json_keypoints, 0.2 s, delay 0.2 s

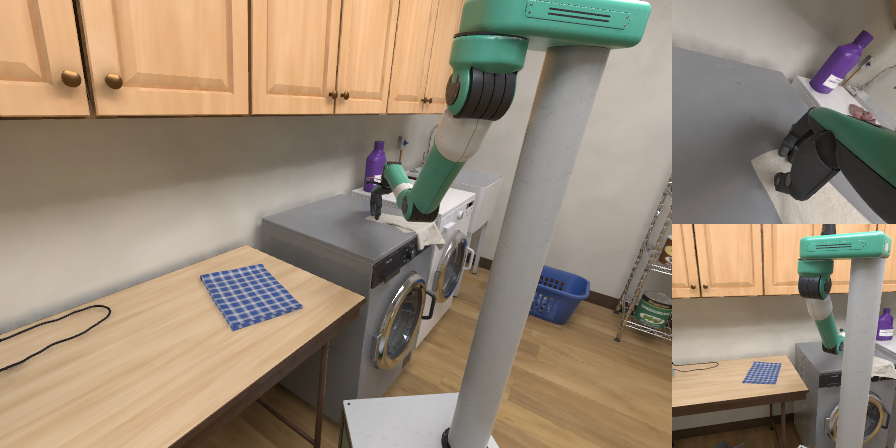R 55 -735 870, 0 0 -100, -8 -100 0, 27, tips 20 35 153, 30 83 154, 6 81 154. Camera 517 780 1393, -17 -92 -35, -99 15 8
{"arm": {"points": [55.7, -734.5, 990.1, 57.0, -711.6, 870.0, 53.5, -758.4, 870.2], "thumb": [19.8, 34.8, 152.6], "index": [29.9, 82.8, 154.3], "middle": [6.3, 81.5, 154.3]}}

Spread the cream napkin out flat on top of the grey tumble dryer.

{"arm": {"points": [104.6, -733.4, 984.9, 106.6, -709.2, 864.9, 103.3, -757.5, 864.8], "thumb": [21.7, 33.9, 153.0], "index": [30.1, 83.9, 153.9], "middle": [6.2, 82.0, 153.7]}}
